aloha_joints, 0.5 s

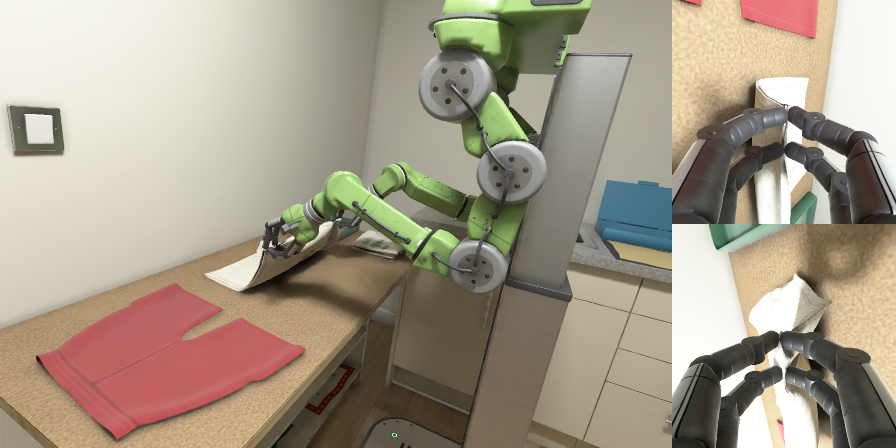R joints -13 -52 50 109 149 75 -2, 455 -154 149, 71 0 -70, -70 9 -71, 0, tips 18 -10 144, 18 4 142, -18 7 143, -18 -8 144. L joints -2 -42 36 118 156 79 -21, 461 190 149, 71 0 -70, 70 0 71, 0, tips 19 9 144, 18 -4 142, -18 -7 143, -18 8 144. Torso joints 754. Base. Camera -44 867 466, 43 -86 -28, -88 -47 10
[-0.034, -0.730, 0.627, 2.063, 2.727, 1.383, -0.362, 0.00, 0.019, 0.009, 0.144, 0.018, -0.004, 0.142, -0.018, -0.007, 0.143, -0.018, 0.008, 0.144, -0.220, -0.904, 0.876, 1.909, 2.599, 1.306, -0.043, 0.00, 0.018, -0.010, 0.144, 0.018, 0.004, 0.142, -0.018, 0.007, 0.143, -0.018, -0.008, 0.144, 0.754, 0.000, 0.000, 0.000]

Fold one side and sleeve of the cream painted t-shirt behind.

[-0.042, -0.875, 0.598, 2.061, 2.750, 1.308, -0.324, 0.00, 0.019, -0.019, 0.126, 0.018, 0.030, 0.116, -0.018, 0.030, 0.116, -0.018, -0.031, 0.116, -0.266, -0.970, 0.747, 1.969, 2.594, 1.293, 0.059, 0.00, 0.019, 0.018, 0.127, 0.018, -0.030, 0.116, -0.018, -0.030, 0.116, -0.018, 0.031, 0.115, 0.750, 0.000, 0.000, 0.000]
